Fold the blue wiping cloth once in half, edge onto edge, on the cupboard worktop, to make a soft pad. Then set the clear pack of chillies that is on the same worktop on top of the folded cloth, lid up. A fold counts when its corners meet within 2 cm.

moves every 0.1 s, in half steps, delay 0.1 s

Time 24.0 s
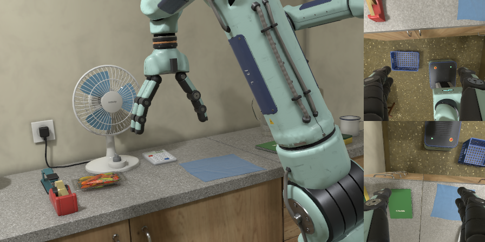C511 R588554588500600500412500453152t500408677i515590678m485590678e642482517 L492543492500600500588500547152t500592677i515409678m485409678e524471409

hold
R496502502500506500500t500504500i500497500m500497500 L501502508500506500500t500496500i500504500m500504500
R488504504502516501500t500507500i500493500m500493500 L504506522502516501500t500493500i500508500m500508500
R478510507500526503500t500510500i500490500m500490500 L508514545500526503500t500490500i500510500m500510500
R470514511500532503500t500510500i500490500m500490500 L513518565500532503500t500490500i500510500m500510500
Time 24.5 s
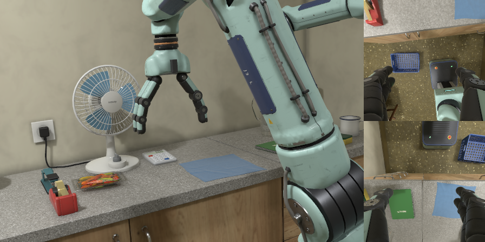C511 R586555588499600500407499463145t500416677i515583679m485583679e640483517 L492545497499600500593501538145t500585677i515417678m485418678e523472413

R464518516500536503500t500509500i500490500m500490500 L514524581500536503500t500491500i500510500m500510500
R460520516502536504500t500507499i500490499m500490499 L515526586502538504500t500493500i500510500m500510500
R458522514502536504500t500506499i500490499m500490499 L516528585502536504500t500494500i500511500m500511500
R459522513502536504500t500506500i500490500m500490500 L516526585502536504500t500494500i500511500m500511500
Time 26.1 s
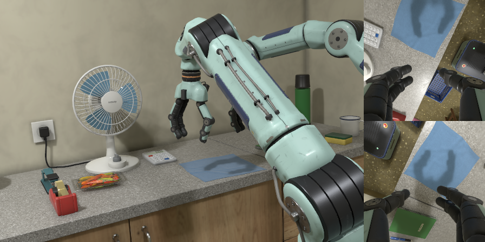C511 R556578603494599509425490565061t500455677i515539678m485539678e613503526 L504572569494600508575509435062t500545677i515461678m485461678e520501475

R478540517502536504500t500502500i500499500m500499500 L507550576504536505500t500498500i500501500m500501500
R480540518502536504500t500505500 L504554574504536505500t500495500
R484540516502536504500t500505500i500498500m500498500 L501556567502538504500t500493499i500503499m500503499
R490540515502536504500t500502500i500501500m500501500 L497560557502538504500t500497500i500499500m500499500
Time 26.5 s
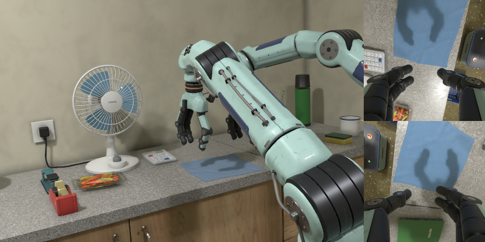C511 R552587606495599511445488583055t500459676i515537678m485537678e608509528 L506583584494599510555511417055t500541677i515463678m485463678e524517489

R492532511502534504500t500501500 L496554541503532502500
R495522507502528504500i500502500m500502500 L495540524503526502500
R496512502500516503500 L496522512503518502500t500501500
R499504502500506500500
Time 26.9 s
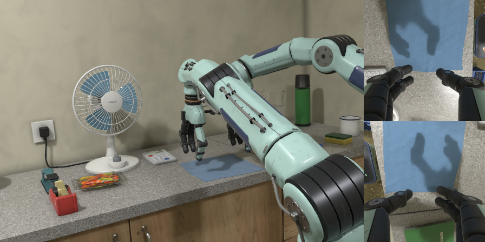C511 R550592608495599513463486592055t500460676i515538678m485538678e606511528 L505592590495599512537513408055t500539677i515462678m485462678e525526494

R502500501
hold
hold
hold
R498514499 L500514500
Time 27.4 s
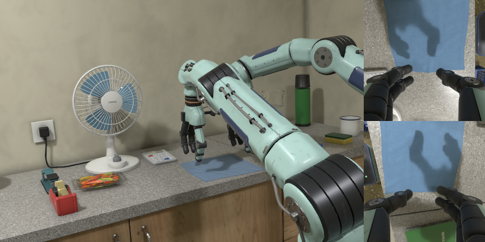C511 R550592608495599513464486592055t500460676i515538678m485538678e606512528 L505592590495599513536514408055t500540677i515462678m485462678e524525494

R497530498498500499500 L502530501498500499500
R497544498496500499500 L500544503497500498500
R497548500496500499500 L499548502496500499500
R500542500 L498542499
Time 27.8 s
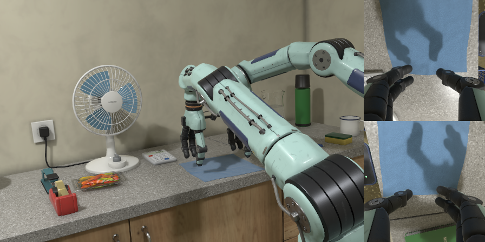C511 R550599608496599511463488592055t500460676i515538678m485538678e605516530 L505599591496599511536512408055t500540677i515462678m485462678e524530496

R498528499498500499500 L500528500498500499500
R501516498 L500518500
R500512500 L500512500
hold
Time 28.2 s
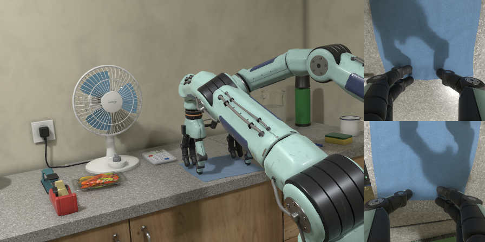C511 R550605608496599510463490593055t500461676i515538678m485538678e604517531 L505605591496599510536511407055t500540677i515462678m485462678e524532496

L500506500
hold
Rt500499501
R502506501 Lt500502501
R502508497500500500500 L501508498500500500500
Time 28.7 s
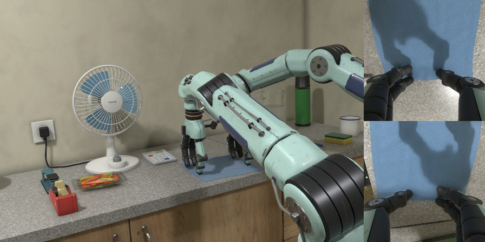C511 R550605608496600509463490593055t500461676i515538678m485538678e604518531 L505605590496599510536510407054t500539676i515462678m485462678e524532496

R504510491498500499500t500498501 L503510492497500500500
R508512486494500498500 L505512486494500498500t500503501
R507514483491500496500 L507512483491500496500t500505501
R508514486491500496500t500495501 L508512486491500496500
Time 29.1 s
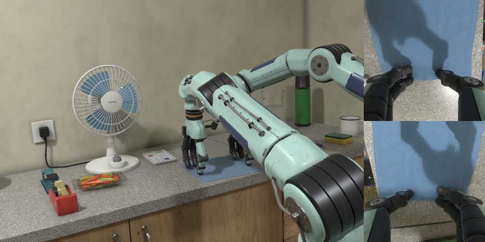C511 R551605605498600505463494593053t500463676i515538678m485538678e604518532 L506605588498600506537506407053t500537676i515462678m485462678e524532497

R505512489492500497500t500494501 L506512492492500497500t500506501
Lt500506501
Rt500494501 L501510498t500506501
Rt500494501
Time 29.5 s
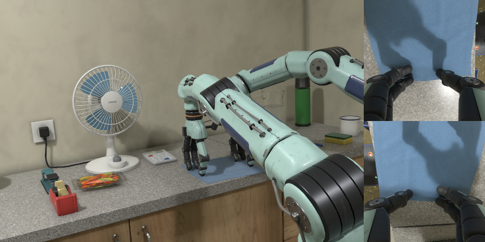C511 R552606604499600501463498593054t500461676i515538678m485538678e604519532 L507606586500600502537502407054t500539676i515462678m485462678e525534498

Lt500506501
Lm500499500
Rt500500501i500498500m500498500 Lt500500501i500503500m500502500
Rt500504500i500495500m500495500 Lt500496501i500505500m500505500
Rt500504500 Li500505500
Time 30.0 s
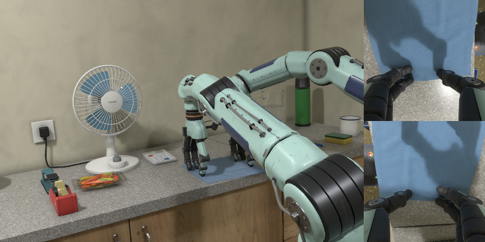C511 R552606603499600501463499593053t500461676i515537678m485536678e604520532 L507606586500600502537502407053t500539676i515464678m485464678e525534498

Rt500505500i500495500m500495500 Lt500495500i500505500m500505500
Ri500495500m500495500 Lt500495500i500505500m500505500
Rt500504500 Lt500495500i500505500m500505500
Rt500504500i500496500m500496500 Lt500495500i500505500m500505500
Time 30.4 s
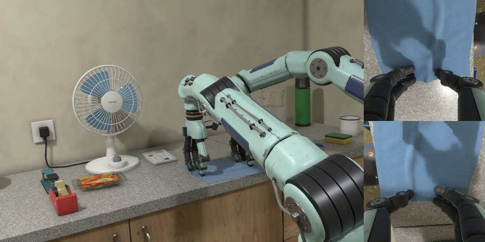C511 R552606603499600501463499593044t500465676i515531678m485531678e604519532 L507606586500600501537501407043t500535677i515470678m485470678e525534498

Rt500504500i500496500m500496500 Lt500495500i500505500m500505500
Rt500504500i500496500m500496500 Lt500495500i500505500m500505500
Rt500504500i500496500m500496500 Lt500495500i500505500m500505500
Ri500496500m500496500 Lt500495500i500505500m500505500
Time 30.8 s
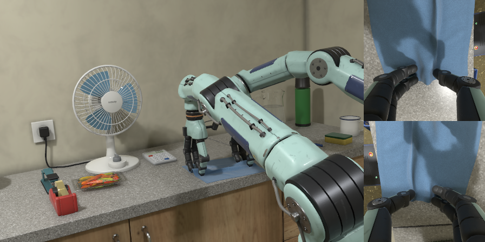C511 R552606603499600501463499593036t500468676i515526678m485527678e604519532 L507606586500600502537502407032t500530676i515476678m485475678e525534498

Rt500504500i500496500m500496500 Lt500496500i500505500m500505500
Ri500496500m500496500 Lt500496500i500505500m500505500
Rt500503500i500496500m500496500 Lt500496500i500505500m500505500
Rt500503500i500496500m500496500 Li500505500m500505500
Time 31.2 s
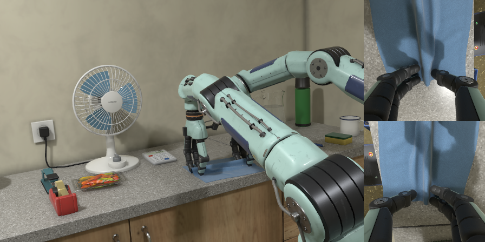C511 R552606603499600501463499593028t500471676i515522678m485522678e604519532 L507606586500600502537502407022t500526676i515482678m485481678e525534498

Rt500503501i500496501m500496501 Lt500497501i500505500m500505500
Rt500503501i500496501m500496501 Lt500497501i500505500m500505500
Rt500503501i500495500m500496500 Lt500497501i500505500m500505500
R499510502t500504501i500494500m500495500 Lt500496500i500505500m500505500
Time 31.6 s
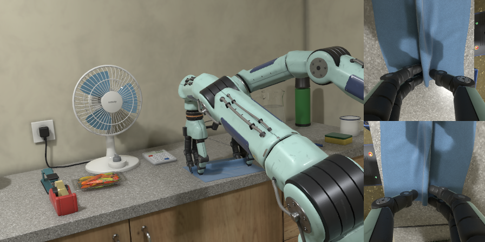C511 R552605603499600501463498593020t500475676i515517678m485517678e604519532 L507606586500600502537502407012t500521676i515488678m485487678e525534498

Rt500504500i500494500m500495500 Lt500496500i500505500m500505500
Rt500505500i500494500m500495500 Lt500496500i500505500m500505500
Rt500505500i500494500m500495500 Lt500497501i500505500m500505500
Ri500494500m500495500 Lt500497501i500505500m500504500
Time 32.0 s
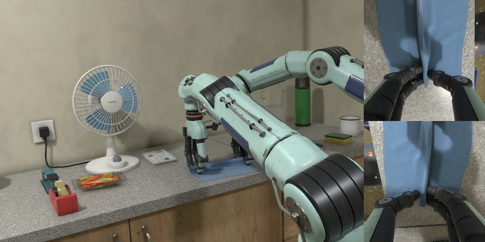C511 R552606603499600502463498593007t500481676i515510678m485511678e604519532 L507606586500600502537502407001t500516676i515494678m485493678e525534498

Rt500504501i500495500m500495500 Lt500497501m500504500
Rt500504501i500495500m500495500 Lt500496500m500504500
Rt500504500m500495500 Lt500496500
Rt500504500m500496500 Lt500498499i500503499m500502499
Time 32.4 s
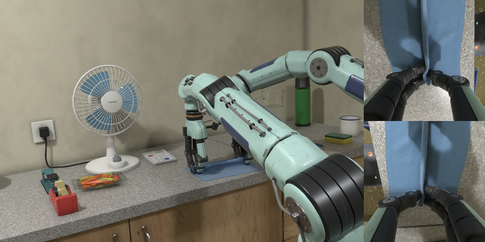C511 R552605603499600502463498593000t500485676i515504678m485506678e604519532 L507605586500600502537502407000t500514676i515496678m485496678e525534498

Rt500504500m500497500 Lt500490496i500509496m500508496
Rt500504498i500495498m500497498 Lt500482492i500515493m500514493
Rt500513494i500488495m500490495 Lt500478489i500518491m500517491
Rt500520490i500482491m500484492
Rt500521490i500482491m500483492
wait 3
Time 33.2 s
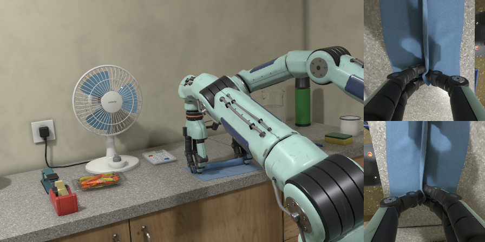C511 R551606603499600502463498593000t500487676i515503678m485503677e604519532 L507606586500600502537502407000t500512676i515497678m485496678e525534498

R502490501506500502500 L497490500505500503500
R503468500512500504500 L497468500513500506500e474440464
R501436498520500507500 L498436499519500508500
R500414500523500509500 L497412500523500509500
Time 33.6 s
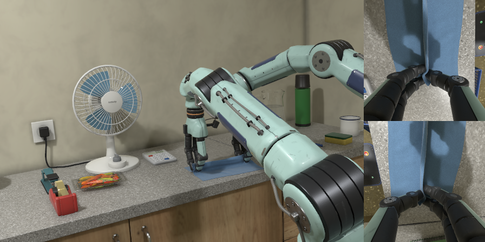C511 R551599604496599510464490593000t500487676i515503678m485503677e606510528 L507599586496599510537510408000t500512676i515497678m485496678e521524492

R497408510525500510500 L495406511525500510500
R493416524525500510500e512452462 L491412523525500510500
R484436547526500508500e499482480 L480434545525500510500
R473458566526500508500e490508503 L471458565525500510500
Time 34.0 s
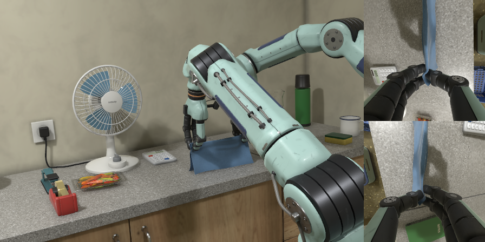C511 R549581609489595528465470589000t500487676i515503678m485503677e609500520 L505581592489596527535529411000t500512676i515497678m485496678e521512485

R468484580523500509500 L466484579525500510500
R469500581523500509500 L465498581525500510500
R474508565521500508500 L471506565523500509500
R482506543517500507500 L479506544517500507500
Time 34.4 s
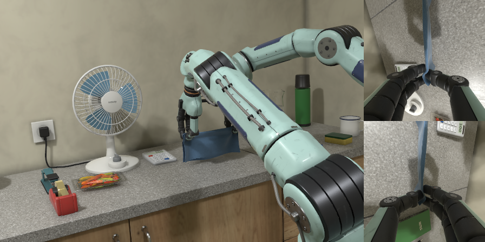C511 R543579624484590541467456584000t500488676i515503678m485503677e607505524 L499579607484590541533544416000t500512676i515497678m485496678e522518489

R493504524511500505500 L489502522511500505500
L494500508
hold
hold
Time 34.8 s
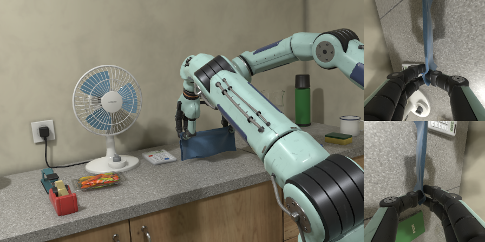C511 R542580628482587546468450581000t500488676i515503678m485503677e606507525 L497580611482587547532550420000t500512676i515497678m485496678e522521491

hold
R503518495 L501518496
R505536489 L503536490
R509542480 L505542479
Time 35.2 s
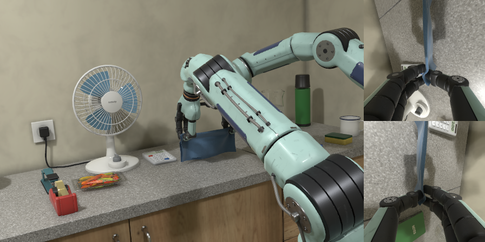C511 R542584627482587546468450581000t500488676i515503678m485503677e606507524 L498583610481586547532550420000t500512676i515497678m485496678e521520489

R514536470 L510536468
R521520453 L519520452
R526508440502500501500 L524508439
R527500434 L527502431500500500500e482440443
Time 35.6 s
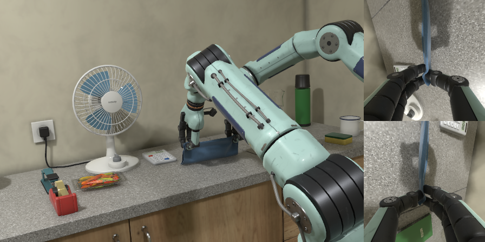C511 R546589618481586547469449580000t500488676i515503678m485503677e608499518 L501588601481586547532551420000t500512676i515497678m485496678e518510482

R527500434 L525502430e486444444
R527506434501500498500 L527506431500500500500
R529514432 L527512431500500500500
R529522435 L527522434
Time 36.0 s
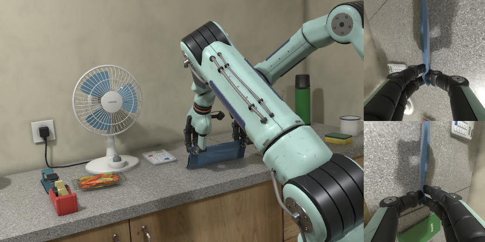C511 R551590604481586548469448580000t500488676i515503678m485503677e612489507 L507590587481586548532552421000t500512676i515497678m485496678e516498470

R524530441 L523532440
R520540451 L519540449
R517544458 L517544456
R515544469 L513546465
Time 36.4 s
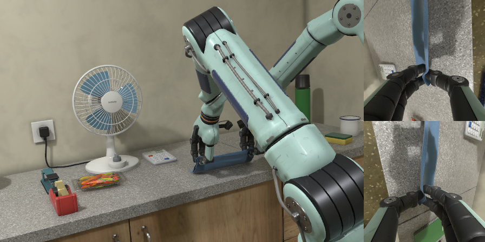C511 R556597593481586548469448580000t500488676i515503678m485503677e611486501 L511597576481586548532552420000t500512676i515497678m485496678e518493465

R512540476498500499500i500483491m500485492 L510542475t500480490i500517491m500516492
R506526485491500496500t500513494i500492495m500493496 L504526483491500496500t500488494i500508495m500507495
R503510492483500493500t500497499i500509499m500510500 L501510491483500493500t500503499i500490499m500491499
R502502497477500491500t500487501i500517500m500518500 L499502494477500491500t500514500i500483499m500482500
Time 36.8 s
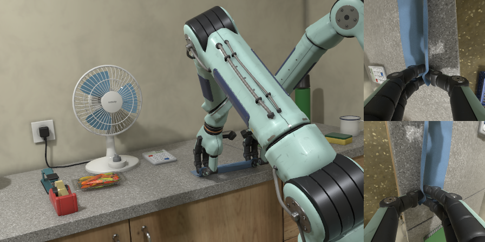C511 R557603589484589543467454583000t500488675i515505677m485505677e611487503 L513603572483589543533546418000t500512675i515495677m485495677e517495466

R505500493473500490500t500484501i500521500m500521500 L503502492473500490500t500517501i500479500m500478501
R504498488471500489500i500517501m500517501 L508500489472500488500t500513502i500483502m500484502
R504498483474500489500t500495501i500509501m500508501 L509502484472500488500t500505501i500491501m500492501
R507500480474498489500 L508502479474500489500m500498500
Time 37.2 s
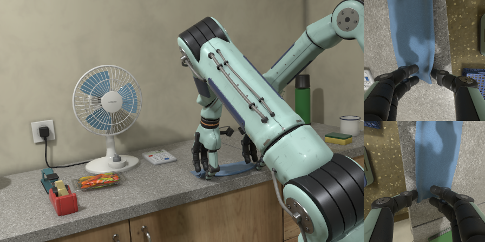C511 R559604586491596525465473590030t500473676i515525678m485525678e614490511 L514604569490596525536527411030t500528677i515475678m485474678e514500470

R509500477473500490500t500498500i500503500m500502500 L512500476474502489500t500501500i500498500m500498500
R510494475474500492500t500496500i500505500m500505500 L511494478475500490500t500504500i500495500m500495500
R508490479477500491500 L509490480477500491500
R504492488t500497500 L506492487486500495500m500497500
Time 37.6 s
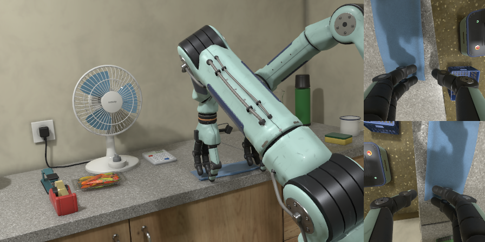C511 R560603581496600509463490593036t500470677i515528678m485528678e614492515 L516603564496600509537510407036t500530677i515472678m485471678e514503473

R502498497494500498500
hold
R500500500
R500498500t500499500i500501500m500501500 L498498499500498500500t500502500i500499500m500499500
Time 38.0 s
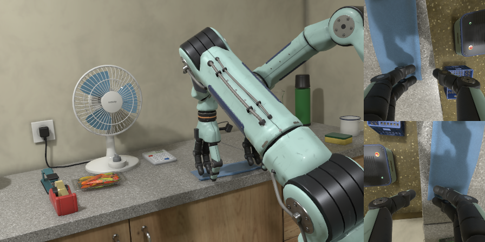C511 R561602580498600505463495593040t500468677i515530678m485530678e614493516 L516602563498600505537506407039t500532677i515470678m485470678e515504475

R502482501t500495500i500505500m500505500 L496482499502490497500t500505500i500495500m500495500
R503460502t500492500i500508500m500508500 L490462497505482496500t500508500i500492500m500492500
R513436506498500499500t500490500i500511500m500510500 L469444495508472496500t500510500i500489500m500489500
R525422513t500489500i500511500m500511500 L450436494509466494500t500511500i500489500m500489500
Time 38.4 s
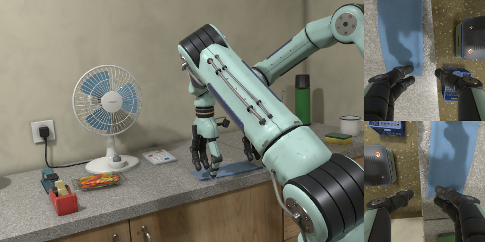C511 R562595581498600504463495593054t500461677i515538678m485538678e616491515 L513595562499600508548508413054t500539677i515462678m485462678e514501471

R538420522497500498500t500489500i500512500m500512500 L430444495512464494500t500511500i500488500m500488500e473486462
R549428527t500488500i500512500m500512500 L421456493512464494500t500512500i500488500m500488500
R560438533t500488500i500512500m500512500 L413466492509464494500t500512500i500488500m500488500
R567446537497500498500t500488500i500512500m500512500 L411472494509466494500t500512500i500488500m500488500
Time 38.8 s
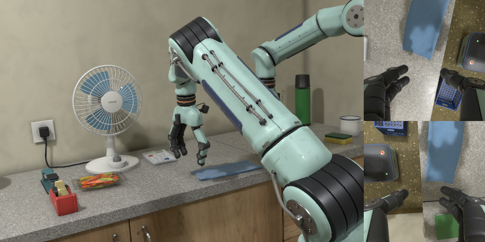C511 R572579586499600503463496593083t500446677i515552678m485552678e624487515 L497585561501599516570511429083t500553677i515448678m485448678e509499464

R572456541m500509500 L411478494512466494500t500511500i500489500m500488500
R572464541 L409484494512464494500t500511500i500489500m500489500
R566472535498500499500 L409488494511464495500t500511500i500489500m500489500
R558478532497500498500 L410492495509464494500t500512500i500488500m500489500
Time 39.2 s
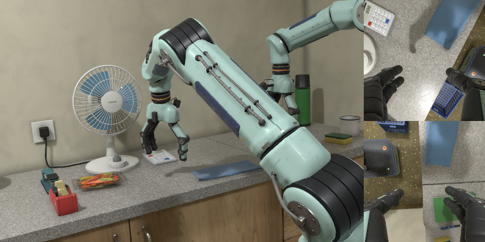C511 R587571594499600502463498593098t500439677i515560678m485560678e632486518 L478581561500597524586512451110t500567677i515435678m485434679e503500460

R541488524 L409496497511464495500t500512500i500488500m500488500
R527492517 L406500497512464494500t500509500i500488500m500488500
R514496508 L405502499512464494500t500510499i500489499m500489499
R506498502 L407504500511464495500t500512499i500489499m500489499
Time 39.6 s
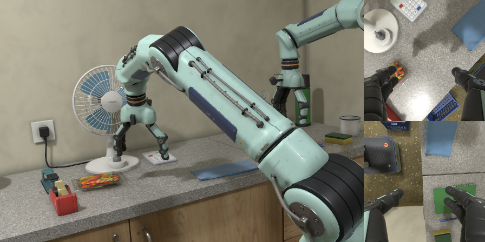C511 R594569598500600500463500593099t500439677i515560678m485560678e635486520 L458581560498595531597510477138t500580677i515420678m485420679e498505460

L409510504511466495500t500508501i500492500m500491500
L411512505511466495500i500493500m500493500
L411518508511464495500t500503500
L414522515512464496500t500503499
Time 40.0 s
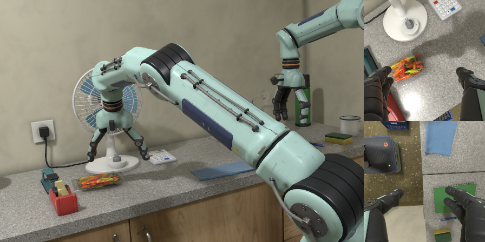C511 R594569598500600500463500593099t500439677i515560678m485560678e635486520 L441583562494593535600507500152t500589678i515410678m485410678e494511462

L422528521512464496500
L434530524511464495500
L455528522510470497500
L475522519508478499500
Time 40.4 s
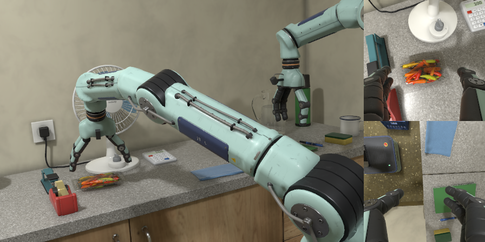C511 R594569598500600500463500593099t500439677i515560678m485560678e635486520 L425590567487591540596501528152t500592676i515409678m485409678e490528470

L489510512506486499500
hold
hold
hold
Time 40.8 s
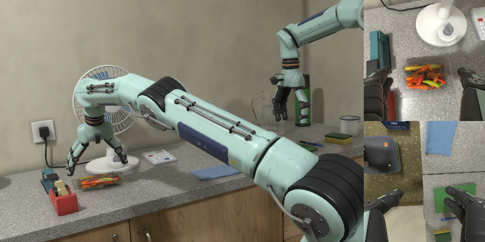C511 R594569598500600500463500593099t500439677i515560678m485560678e635486520 L423591568486590541594499534152t500592676i515409678m485409678e490529471

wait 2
Lt500502499i500499499m500499499
Lt500509495i500491495m500491495
Lt500519488i500481489m500481489
Lt500523483i500476485m500476485
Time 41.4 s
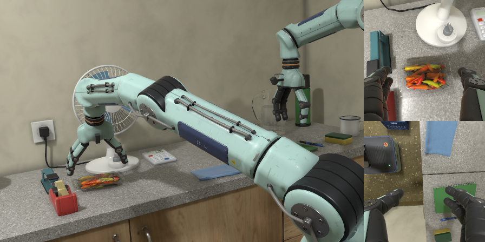C511 R594569598500600500463500593099t500439677i515560678m485560678e635486520 L423591568485590541594500534152t500597674i515405675m485405676e490529471

Lt500520484i500480486m500480486
Lt500512490
Lt500504496i500495496
hold
